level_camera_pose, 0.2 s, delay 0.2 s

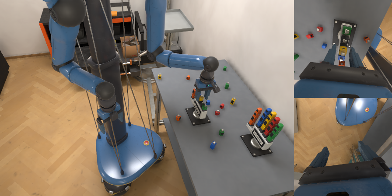R -163 806 604, 0 100 0, 73 0 68, 94. L 308 824 808, 0 100 0, -98 0 -20, 42. Base. Camera 1770, 1 72 70, 100 -1 0
R459702401500600500573500568094 L577706452500600500402500480042 B500500500

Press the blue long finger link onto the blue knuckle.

L579699439499600500404500528042
